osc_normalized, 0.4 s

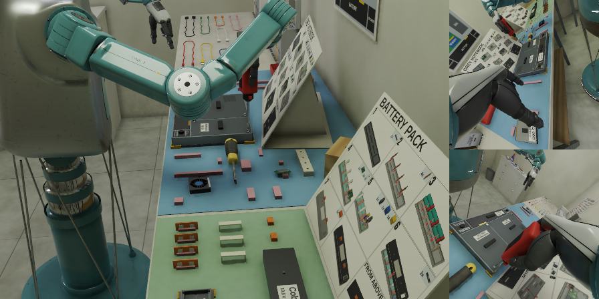R 504 -242 188, -10 11 -99, 7 99 10, 35, tips 17 13 124, 22 63 125, 6 64 125. L 396 273 170, 1 0 -100, -37 93 0, 62, tips 15 5 125, 15 -99 126, 6 -43 74. Base. Camera 31 -1435 624, 28 85 -45, 94 -34 -5

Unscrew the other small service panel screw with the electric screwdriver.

[0.001, 0.001, 0.006, 0.000, 0.000, 0.000, 0.57, 0.000, 0.000, 0.000, 0.000, 0.000, 0.000, 0.000, 0.000, 0.000, 0.000, 0.000, 0.000, 0.000, 0.000, 0.000, -0.29, 0.000, 0.000, 0.000, 0.000, 0.000, 0.000, 0.000, 0.000, 0.000, 0.000, 0.000, 0.000]
